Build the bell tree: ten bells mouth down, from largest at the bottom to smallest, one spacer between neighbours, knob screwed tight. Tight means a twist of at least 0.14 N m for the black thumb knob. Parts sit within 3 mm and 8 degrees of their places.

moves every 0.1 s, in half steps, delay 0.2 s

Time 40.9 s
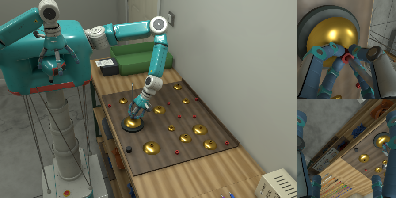C536 R414634485500600500594500534126t500427623i572500623m500572623r428500623e351613471 L487730520453586482467464412013t500514625i513500623m500487622r485500624e517631580

L499496502t500510499i511500500m500486502r491500500
L509490505i509500501m500483503r493500500
L521482508t500506500m500488502
L540472513501500496500m500498501
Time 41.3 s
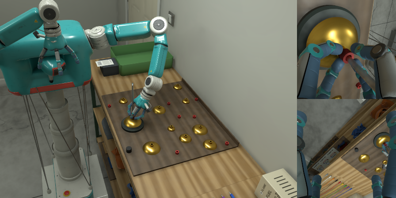C536 R414634485500600500594500534126t500427623i572500623m500572623r428500623e351613471 L487730521453586482467464412022t500519624i518500622m500483621r480500623e517631580

L557468510502500492500m500502500r499500500
L561470476505500483500
L553476438509500476500e500486442
L537484413512500472500
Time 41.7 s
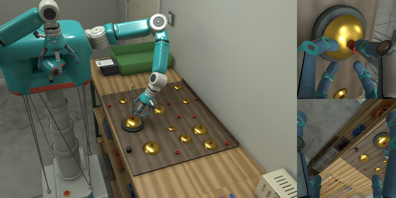C536 R414634485500600500594500534126t500427623i572500623m500572623r428500623e351613471 L495725522455588483467466412038t500525624i524500623m500474623r476500623e517629585

L525492405513500468500
L519496404511500468500
L519498404511500468500
L518504407511500470500
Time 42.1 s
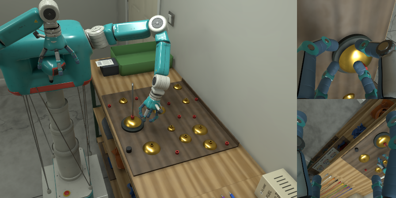C536 R414634485500600500594500534126t500427623i572500623m500572623r428500623e351613470 L505723506474596491461481410037t500525624i524500623m500475623r476500623e516627569

L516514415507500475500e463510396
L515522432505500483500e467520418
L512526451503500488500
L505528474
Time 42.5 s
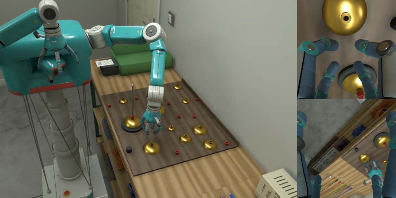C536 R414634485500600500594500534126t500427623i572500623m500572623r428500623e351613471 L509725486494600499459496409037t500525624i524500623m500475623r476500623e510628545

L501522488
L499512498
hold
hold
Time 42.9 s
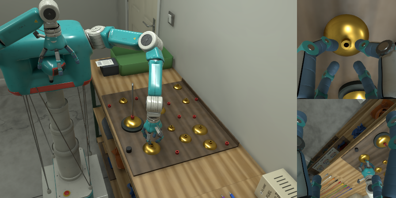C536 R414634485500600500594500534126t500427623i572500623m500572623r428500623e351613471 L511731479499600500458500409037t500525624i524500623m500475623r476500623e506634536

hold
L501514502
L502530501
L500528500
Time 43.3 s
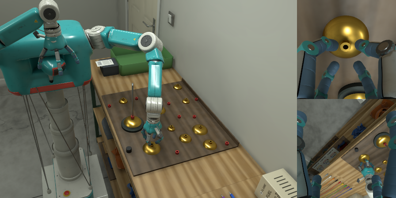C536 R414634485500600500594500534126t500427623i572500623m500572623r428500623e351613471 L511732478499600500458500409037t500525624i524500623m500475623r476500623e506634536

L498516499
L499506502
hold
L499496502
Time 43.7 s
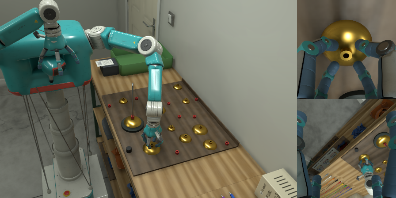C536 R414634485500600500594500534126t500427623i572500623m500572623r428500623e351613471 L511738478499600500458500409037t500525624i524500623m500475623r476500623e506638535

hold
Lt500495500i496500500m500504500r504500500
Lt500494500i495500500m500505500r505500500
Lt500494500i495500500m500505500r505500500
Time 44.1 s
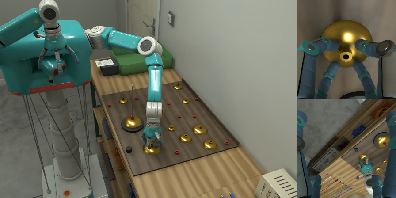C536 R414634485500600500594500534126t500427623i572500623m500572623r428500623e351613471 L511738478499600500458500409037t500525624i524500623m500475623r476500623e506638534

Lt500494500i495500500m500505500r505500500
L499496502t500494500i495500500m500505500r505500500
L499498504t500494500i495500500m500505500r505500500
Lt500494500i495500500m500505500r506500500
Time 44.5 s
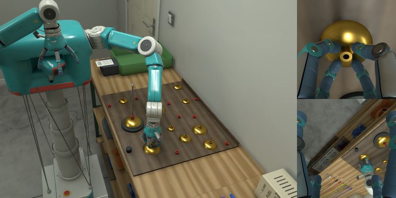C536 R414634485500600500594500534126t500427623i572500623m500572623r428500623e351613471 L511738478499600500458500409024t500518624i519500623m500480623r481500623e506638534

L499500502t500497500i495500500m500505500r506500500
Lt500500499i494500500r506500500
L499500502t500496498i496500498m500504498r504500498
Lt500492496i491500495m500509495r509500495
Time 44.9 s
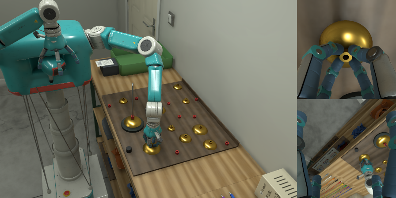C536 R414634485500600500594500534126t500427623i572500623m500572623r428500623e351613471 L511738478499600500458500409014t500512624i514500624m500485624r486500624e506638535

L499498502t500489495i487500492m500514492r513500492
L499490502t500489495i486500492m500514492r514500492
L499476502
L499460502i487500493
